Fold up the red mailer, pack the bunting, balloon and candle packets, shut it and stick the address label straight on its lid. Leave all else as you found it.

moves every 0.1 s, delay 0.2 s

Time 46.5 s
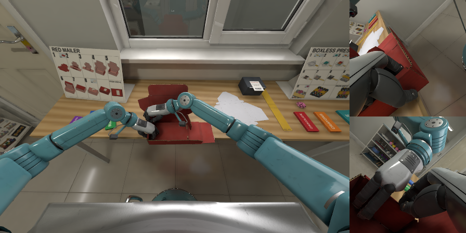C554 R469622331461592502408461500000t514546623i521553626m504554625e565586287 L467636316499600501400499499007t515462623i521441625m504438624e394582269 E500554

hold
R499498501t502505498i500494498m500498499
R499504500t502506498i500493498m500498499
R500506500t502507498m500497499
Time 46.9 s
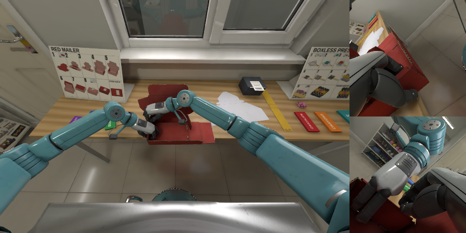C554 R469620330463593501407463501000t514544624i521552625m504552625e566584288 L467636316499600500400499499007t516462623i521441625m504438624e394582268 E500554

R501508500t502508497i499492497
R501509500t502509497i498492497
R502512501t502504498i499495498m501499499
R503516501t502504499
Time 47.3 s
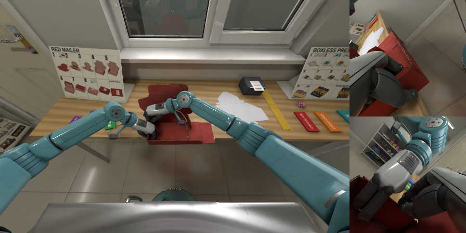C554 R469621330462593501407462501000t514544623i522551626m504551625e565585288 L467636316499600501400499499007t516462623i521441625m504438624e394582268 E500554

R503519501
R504522501m500498501
R504522500
R504522500
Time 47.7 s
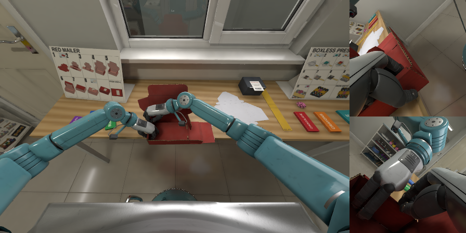C554 R469622331461592502408461500000t514544623i522551626m505552623e564585288 L467636316499600501400499499007t515462623i521441625m504438624e394582269 E500554

hold
hold
R503503503t502502499i499496498m500499501 Lt501498499i500502499
R504486505t502499500i499499499m500500502 Lt501500500i500500501
R504478504t501490501i500508500m500507501 Lt500501500i500499500m500499500
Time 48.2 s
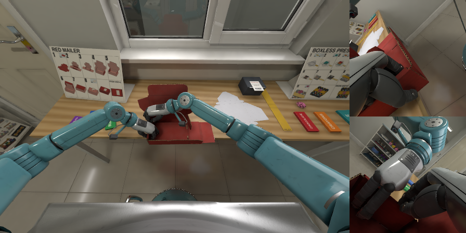C554 R469622331460592502408460500000t514545623i522552626m504552623e565586288 L467636316499600501400499499007t515462623i521441625m504438624e394582269 E500554

R508478499500501499500t501488501i500509500m500508500 Lt499502500i500498500m500498500
R527487493500502497500i500509500m500509500 Lt499503500i500498499m500497500
R548492490499503496500e547495492 L500497501t500499500i500501500m500499500
R569497484499504494500e564493483 L501477501t500505500i500495500m500495500
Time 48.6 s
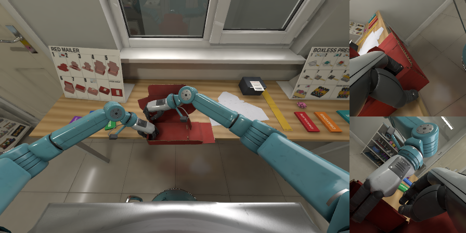C554 R472615331463593501407463501005t515537624i521557625m504558625e568583289 L467636316499600500400499499010t516464623i522439626m504437624e394582268 E500554

R579500480499507493500t500498500i500502500m500502500 L502457502t500505501i500496500m500497501
R569501480498519493500i500502500 L503460504500499500500t500511501i500492500m500493501
R551501482498532494500t500497500i500502500m500502500 L507475506499495499500t500506501i500497500m500499501
R539502483498539495500t500496500i500504500m500503500 L515488509499481499500t500509500i500493500m500494500
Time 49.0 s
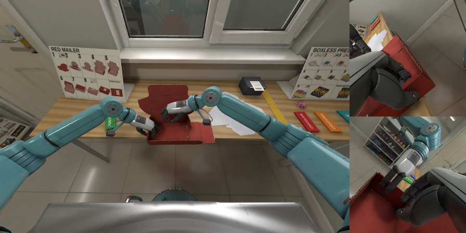C554 R498613325471596503405471508016t515532624i521562625m504563625e593580282 L468627316499600501400499499018t515467623i522436626m504433624e392579270 E500554

R533502484497540496500t500497500i500502500e520514461 L523497512499467499500t500503500i499499500m500499500
R528503486497540497500t500495500i500505500m500505500 L527503513500458499500t500507500i499494500m500494500
R524504488496541496500t500498500i500502500m500502500 L525510513500456500500t500502500i500498500m500499500
R519504488494545496500t500493500i500507500m500507500 L519527508500463500500t500507500i500493500m500495500
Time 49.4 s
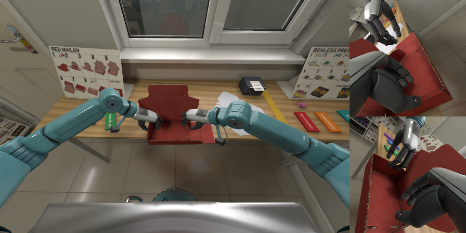C554 R517614318483598512420479556023t515528624i521566625m504566625e609581266 L474620320500600499404500473032t515476624i521430626m504428625e395579272 E500554

R515504488493549496500t500498500i500502500m500502500 L513542504501473500500
R513503489493548497500t501493500i500507500m500507500 L507542501501485500500
R512504490492543498500t501498500i500502500m500501500 L503533500
R508508493494530499500t500493500i500507500m500507500 L500520499
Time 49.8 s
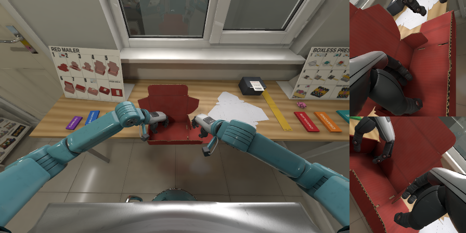C554 R527615313495599512469488594033t515523624i521571625m504571625e601593258 L482630324500600499431499428043t515482624i521424626m504424625e404590269 E500554

R503514496496517499500t500498500i500501500m500501500 L500511499
R501526500498508499500t500493500i500506500m500507500e497505493 L499511498m500499500
R501533502t500492500i500508500m500508500
R501524502
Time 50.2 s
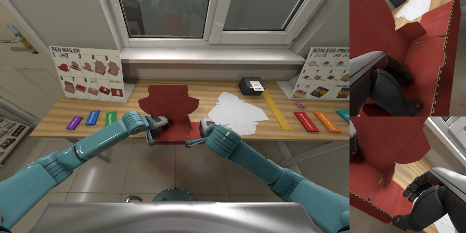C554 R531619310500600505515495599043t515518624i521576625m504576625e588601256 L483637324501600500434501424045t515484624i521424625m504423625e406593266 E500554

Li501497500
Ri500501500
Lt501499501m500499501
hold
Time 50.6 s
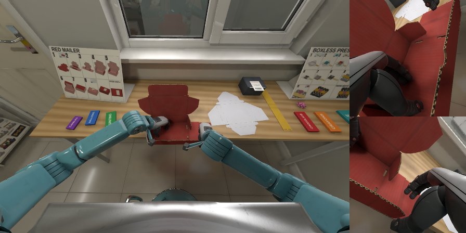C554 R531628310500600504517496598058t515511625i521584625m504584625e589602253 L483637324501600500434501424045t515484624i521424625m504423625e406593267 E500554

Li500497501
hold
R500500502
Li500499500
hold
Lt502499501
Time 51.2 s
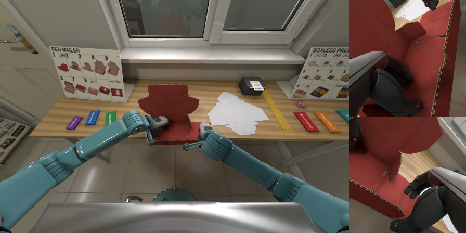C554 R531627311500600504517496598059t515510624i521584625m504584625e590602253 L483637324501600500434500425046t515484625i521422626m504423625e406593267 E500554

hold
Lm501498500
R498502503500501500500t500501500 Lt502500500
R495504506501503500500t501507500i500496500m500498500 Li499500500
R493504510t500502500i500498500
R495502514500499499500t500505500i500495500m500495500 Li500501500
R496499519t500502500i500498500m500499500 Li500501500m500499501
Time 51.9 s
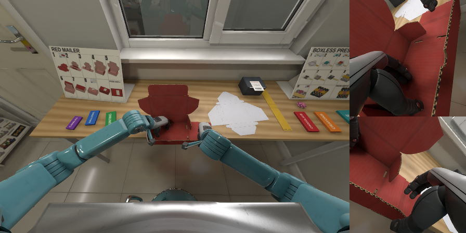C554 R530628312500600505519495598057t515511624i521583625m504584625e588602254 L483637324500600500434500425047t515484625i521422625m505422625e406593267 E500554

R494497524t501510499i500494500m500498500 Lm499499501
R488497525t501517497i499491498m500497499
R482498522t502526495i499486498m500493499 Li500501500
R475499515500498501500t502519496i500488498m500492499e480498516 Lt503499500i500501500
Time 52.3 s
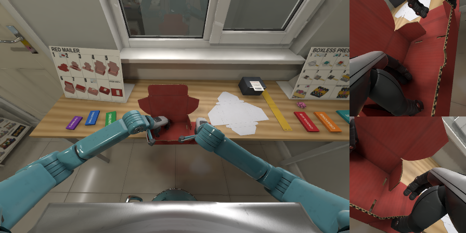C554 R528628319501600504518495598051t515514625i521579626m504581625e584602258 L483637324500600500434500425047t515484625i521422625m505422625e406593267 E500554

R469499507500494501500t502510498i500492499m500493499e480498514 Lm499499501
R469499501500492500500t501501500i500498500m500496500e482499510
R473501498499491500500t500490503i500506502m500502501 Li500501500
R479502498499492500500t499483504i500511502m500505501
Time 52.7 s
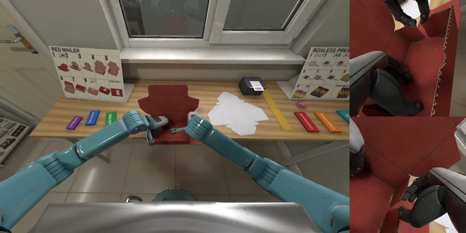C554 R518627325501600504514496599017t516537620i521564623m504573624e576601265 L483637324501600500434500425047t514484624i521422625m504422625e406593267 E500554

R485502499499493500500t499476503i501517501m500511501 Lm500499500
R491501500t499472501i501522500m500514500 Lt504498500i500501500
R496501501500498501500t500474499i501520499m500511500
R501500501500501501500t500492500i500499500m500496500
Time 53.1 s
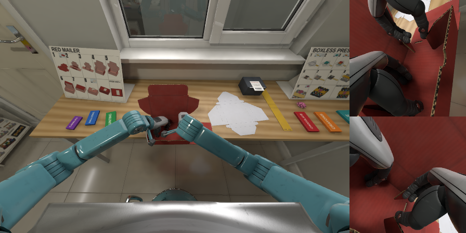C554 R508627325501600503503497600037t515523624i521574625m504576625e571601267 L483637324501600500434501425047t514484624i521422625m504422625e406593267 E500554

R508498500501505500500t500512500m500495500 Li500502500
R513495501501507500500t501529498i499483500m500492500
R517491502501506500500t502536494i499482498m500493499 Lm499500501
R520482502500504500500t502528493i500484497m500492498 Lt504497501
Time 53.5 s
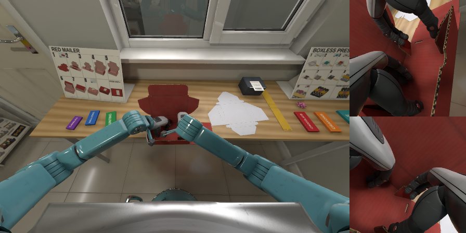C554 R509627324500600504504496600059t515507624i521582625m504581625e571601267 L483637324501600500434501425047t515484624i521422625m504422625e406593267 E500554

R522469502499503500500t501509498i500491499m500493499
R527471498502498504500t500497501i500499500m500497500e527493499
R533488490509491512500t499485504i500508502m500503501 Li500500499
R534501483512485518500t499481504i500511501m500504501 Li500499500
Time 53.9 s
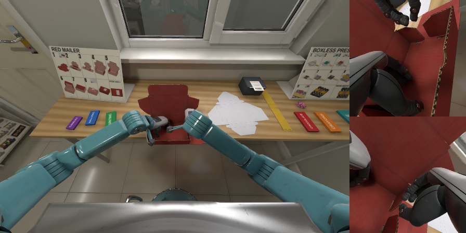C554 R517619325500600504511496599012t517541619i521564623m504572624e574600268 L483637324501600500434501425046t515484624i521424625m504422625e406593267 E500554

R529504480512483522500t499476503i501516501m500510501
R524504480511483523500t499482502i500513501m500509501 Lt504497500m501500500
R522504480511483523500t499496501i500500501m500500501
R526508482508484524500t500497500i500501500m500501500
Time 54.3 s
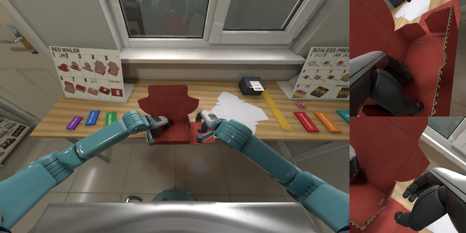C554 R529616320475595517496482598038t516522624i521575625m504576625e602596250 L483637324500600500434500425046t515484625i521423625m504423625e406593267 E500554

R531513483504486526500t500494500i500505500m500505500
R534519484501488527500t500497500i500504500m500503500
R537529485499490527500t500493500i500507500m500506500
R540539487497492526500t500498500i500502500m500502500e504492512 Lm500501500
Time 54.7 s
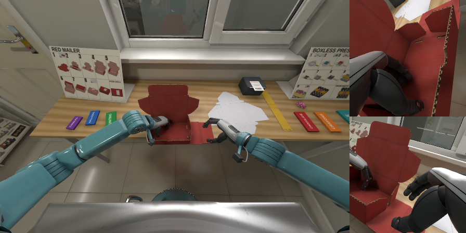C554 R539618311440579517482467593053t515513624i521580625m504581625e624577232 L483637324500600500434500425046t516484625i521423625m504422625e406593267 E500554

R537544489497493523500t500492500i500507500m500507500
R530546490497493520500t500489500i500511500m500511500
R523541492498495517500t500487500i500512500m500513500 Lt503498499
R512524495498497510500i500509500
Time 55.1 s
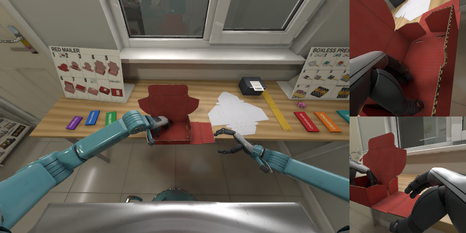C554 R554632305415552506484463591064t515508624i521587626m504586625e627572235 L483637324500600500434500425046t516484625i521423625m504422625e406593267 E500554

Li500499500
hold
Lt502497500
Lt502497501m499501501
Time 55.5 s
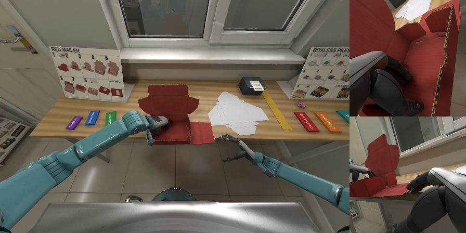C554 R560642302407537501486462592089t515495624i521599626m504599626e620581238 L483637324501600500434501425046t516484624i521423625m504423625e406593266 E500554

R499509499
R498522497 Lt502496501
R496524497
R494518499499500499500
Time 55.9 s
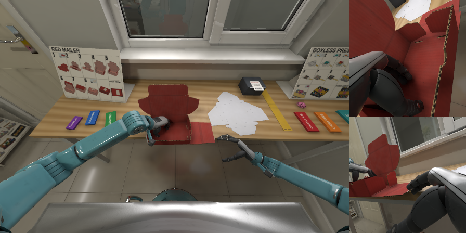C554 R560643302407537501486462591090t515494624i521600626m506599625e620582239 L483637324501600500434501425046t515484624i521423625m504423625e406593267 E500554

R487507501 Lm500501500
R480501502m496503499
R478490503m496503499 Lm501501500
R481478504499500500500t500499500i500501500m497504499 Lt503497500
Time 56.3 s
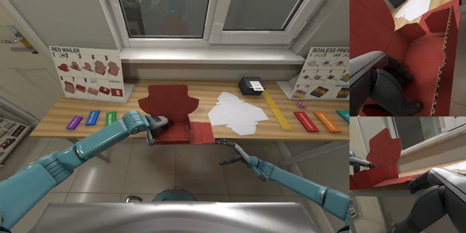C554 R557650300407538502486461591089t515494624i521600626m506598626e615587239 L483637324500600500434501425046t515484624i521422625m503422625e406593267 E500554

R477472508499504501500t500497500i500503500m498507499 Li500501500
R469474513499509503500t500499500i500502500m499506499
R462479516500513504500t500495499i500506498m500509499
R460484518500515504500t500498500i501504499m502502501
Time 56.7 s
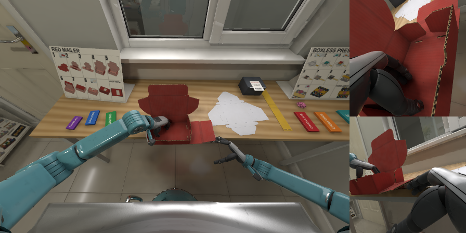C554 R548643301407537504489462592092t515493624i521601626m502600625e618585236 L483637324500600500434500425046t515484624i521422625m504422625e406593267 E500554

R464485515500512503500t500496499i501507498m502502501
R470484509500507502500i502506498
R475481505
R478478502
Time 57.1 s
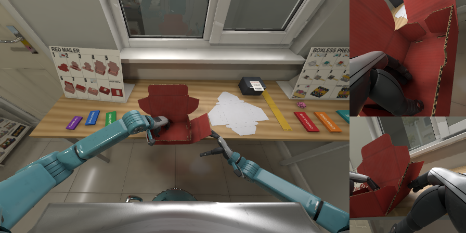C554 R532635308408532521508462592096t515489624i520605624m503606625e611592229 L483637324500600500434500425046t515484624i521422625m504423625e406593267 E500554

R485482501
R493492500 Li499501500
Ri501499501
hold
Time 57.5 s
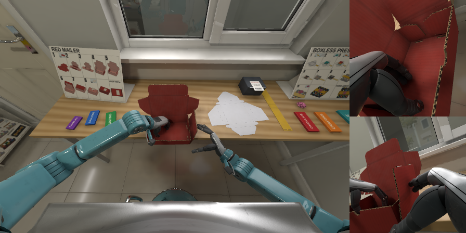C554 R524626310408532524511463592096t515488623i521609623m504606626e607595226 L483637324500600500434500425046t515484624i521422625m504423625e406593267 E500554

Ri501498501 Lt502496500
Ri501497501
hold
Ri501496502 Li500501500
hold
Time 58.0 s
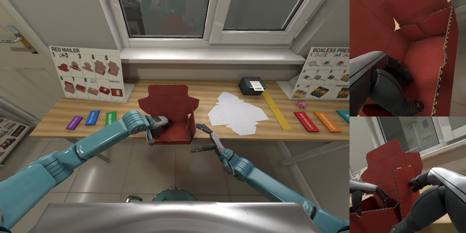C554 R523626309408532524511462592096t515488623i522608623m504606626e607595225 L483637324500600500434500425046t515484624i521423625m504423625e406593267 E500554

R500502500
hold
R499501500i500499500
Ri499500500 Lt501496500
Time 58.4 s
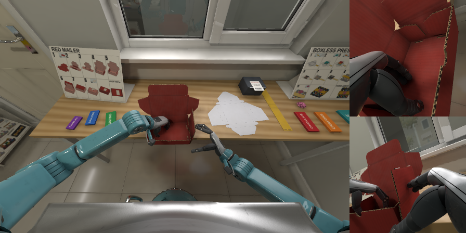C554 R523626309408532524511462592096t515488623i522604625m504606626e607595225 L483637324500600500434500425046t515484624i521423625m504423625e406593267 E500554

R496497502503503499500t500503501i499496501m500496500 Li501501500
R489489506511510498500t500504501i499496500m500495499
R485484508516514497500t500504501m500496500
R490488506511510497500t500505501i500498500m500495500
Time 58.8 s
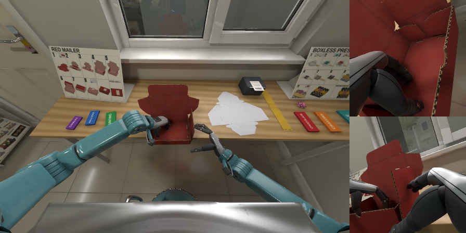C554 R522625310409532528513459590096t515489623i521601626m504604626e605596224 L483637324500600500434500425046t515484624i521423625m504423625e406593267 E500554

R497495503504504499500t500505501i501498500m500498500
R500499502501501500500t500513502i500493501m500495500 Lm499502500
R499500502500499500500t500520502i500488502m500494500
R498500502500493499500t501528500i500482501m500490500 Li500500501
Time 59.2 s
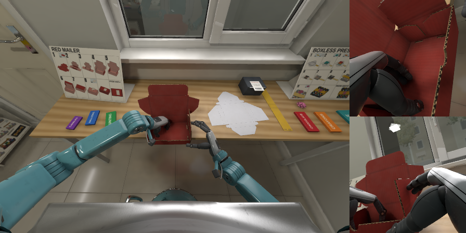C554 R519621312414529543523447582088t515495625i521597626m504599625e593603216 L483637324500600500434500425046t515484624i522423625m504423625e406593267 E500554

R496500503499487498500t501519499i500486500m500493500 Lm500501501
R496500504499484496500t501511499i500493500 Li499500500
R495500504498484494500t501509498i500493499m500495500 Li500499500
R494500504497485492500t500510498i500492499m500493500
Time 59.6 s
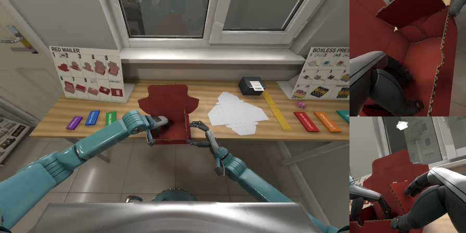C554 R518621312410531532511447584057t515515626i520583627m504590625e599601222 L483637324501600500434501425045t515483624i521424626m503424626e406593267 E500554

R493500504495486489500t500507498i501494499m500495500 Li500499500m501500500
R492501504491488486500t500500499i501503499m500497500 L498511497499500500500
R492502504488490484500t500496500m500496500 Lm501499500
R492505504485493482500t500488500i500512500m500503500
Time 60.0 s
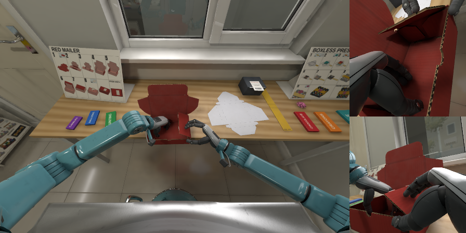C554 R515621313411544511487452587050t515517625i521576626m504587625e609593239 L483637324501600500434501424045t515483624i521423626m504424625e406593267 E500554

R494507504483495482500t499487500i500510500 L499511498t501498501
R497507503484497483500t500490499m500505500
R500506503486496485500t500497500i500501500m500502501 Lt501499501
R502505501492492489500t500495500i500505500m499507501
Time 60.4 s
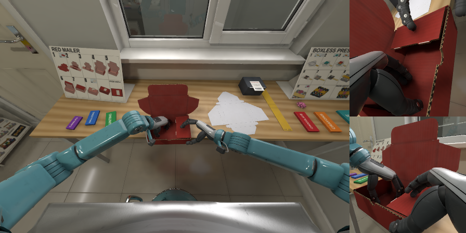C554 R513624313424565492470476592068t515505625i521588625m505589625e615581256 L483637324501600500435501424045t515482624i521422626m504423625e406593267 E500554

R504503501497488493500m498506501
R504502500500486496500m498506500 Lt501500500
R505501501501485495500t500499500i499500500m498502500 Lm500499500
R504501503504483492500t500505500i500496500m499497500
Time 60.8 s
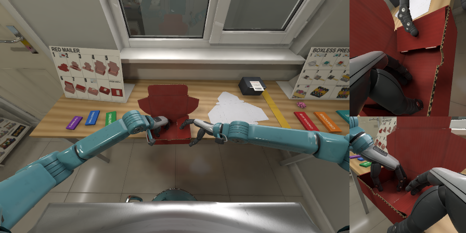C554 R514625313436574477456489589080t515500625i521593625m505596625e616568271 L483637324501600499435500424044t515482625i521423626m504423625e406593267 E500554

R505501506508481488500t501512500i500492500m500493500 Lt502500500
R504501506510480486500t501518500i500489500m500491500
R502502506512478486500t501526498i500484499m499487499 Lt502501500
R499503506513477487500t501522497i500484499m499485499
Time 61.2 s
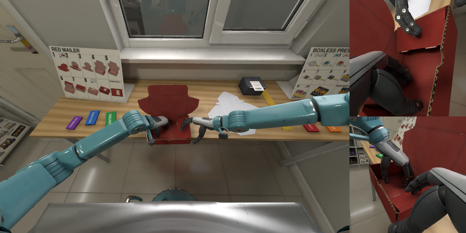C554 R517625314453583470433489574071t515507625i521588625m505596625e608545288 L483637324501600500435500424045t515483624i521423626m504423625e406593267 E500554

R498504506514478489500t501522495i500483497m499482498 Li500500499
R497505505514478490500i500487498m500483499e477487510
R495505505515475490500t500505499i500496499m500488499e477492509
R493505505516472489500t500506499i500495500m500489500e474491509 Li500500501
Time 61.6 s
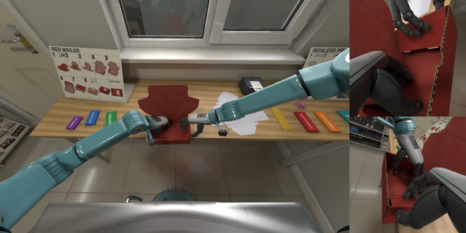C554 R517627317477595478412490546031t516531622i521568624m505584624e592530299 L483637324501600500434500424045t515483624i521423625m504423625e406593267 E500554

R492507504515473488500t500509498i500495499e471492509
R493510503512477488500t500512497i500492499e472495508 Lt502501501
R495513501508484487500t500515496m500493499e474499507 Lm500499501
R497516499503492486500t500517495i499495500m500493499e475502506
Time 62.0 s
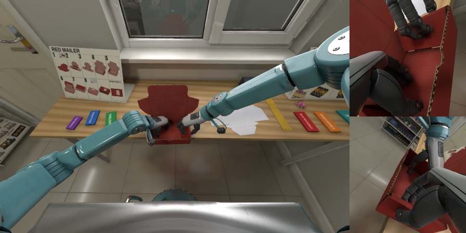C554 R516629319498600495400499508022t517530623i521563623m505571624e582526302 L483637325501600500435501424045t515483624i521423625m504423625e406593267 E500554

R498515498501498490500t500518495i499495500m500493499e485506504 Li500499500
R501513497500500499500t501519493i499492498m500495499e507514500
R504512497499501506500t501520494i500488497m500496499e523522497 Lt502502500
R505512498498500507500t502521493e525526496
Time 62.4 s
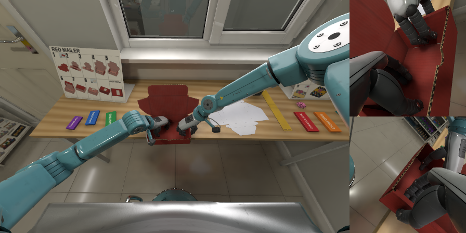C554 R516632319514599501401514497017t516531623i520562624m505564623e574525304 L483637325501600500434501424045t515483624i521423626m504422626e406593267 E500554

R505512498498500506500t502521493i500488496m500496499e523525495 Lm499500500
R505513498499500506500t502522492i500487496
R505513499499500505500
Rt502522492i499486496m500496499 Lt502502501
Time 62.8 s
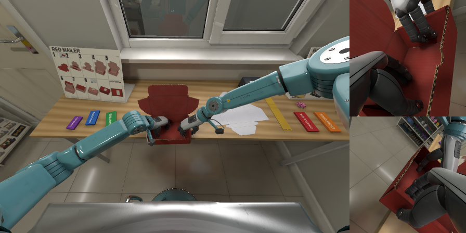C554 R517633319504600501400504498015t516533623i521562623m505564623e584532303 L483637325501600500434501425046t515483624i521423626m504422625e406593267 E500554

hold
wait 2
Lt502503501i501501500
Lm501500500
hold
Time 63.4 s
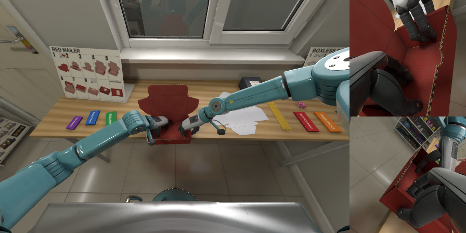C554 R517633319500600501400500498015t516534622i520563624m504564623e588536301 L483637325501600500434500424045t515483624i521423626m504422625e406593267 E500554

Lt503504501
Lm500501500
hold
Li499500499
hold
Li499500500
Lt502505500m500499500
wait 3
Li501500500
hold
Lt503505501
hold
R503512499t502519493i500487496m500496499
R502509498499500499500t501515495i500489497m500497499 Li500499501
R501505498499500498500t501510497i500493498m500498500
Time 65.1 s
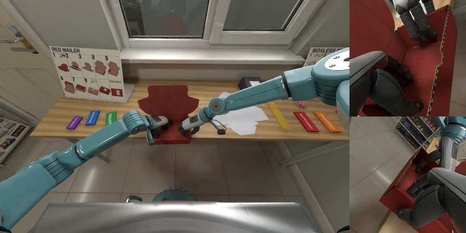C554 R517633319500600501400500498015t516534622i520563624m504564623e588536301 L483637325501600500435500424045t515483624i521423625m504423625e406593267 E500554

R500503498499500497500t500504499i500497500m500499500 Lt502506501i500499500
R499503498499500497500t500499500i499500500m500500499
R498503498i500501500m500501500
R497503498499500498500t500501500i500499500m500500499 Li499498500
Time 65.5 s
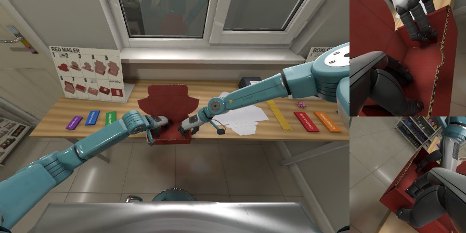C554 R517632319502600501400502497017t516533623i521564624m504565624e586534301 L483637324501600500434501425046t515484624i521424626m504422625e406593267 E500554

R497506498499500498500t500501500i500500499m500501500
R497508499500500498500t501499500i500502500m500503500
R498508500t501500499i500503500
R499505501500500499500t500497501i501505502m500501502 Lm500501500
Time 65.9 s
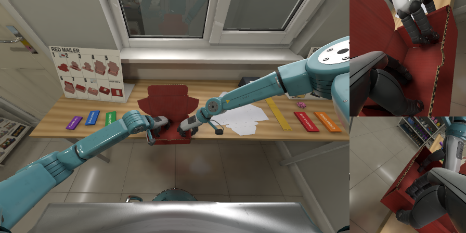C554 R516634318505600500400505497020t515530623i520565624m504566623e583532302 L483637324501600500434500424047t515484624i521422625m504422625e406593267 E500554

R500503500t500497501m500498502
R502502500m500502501 Lt502505500
R503501500t500509498i500494498m500499499
R504500501499500501500t501517496i499489497m500497498
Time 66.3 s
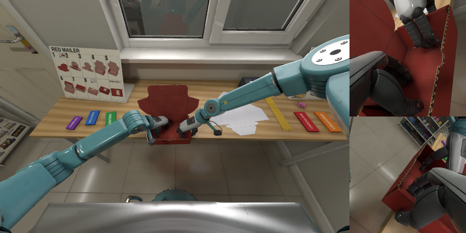C554 R516635318507600501400507497028t515526624i521570626m504568625e581533303 L483637324501600500434500424046t515484624i521422625m504423625e406593267 E500554

R504500501499500502500t502523492i499484495m500493497 Lt502504501i501500501m500499501
R504501502500500503500t502523491i499483494m500492497 Li501500500
R503502502500500504500t502520492m500492497
R503502503500500504500t502519493i500483495m500491498
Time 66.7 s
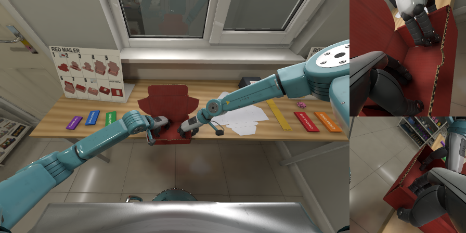C554 R518635318505600500400505497017t516535622i521567625m504568624e584534302 L483637324501600500434501424046t515484624i521422626m504423625e406593267 E500554

R501501503
Rt502516494i500488497 Lm500499500
Rt501517493i499487496m500495499
Rt501518493
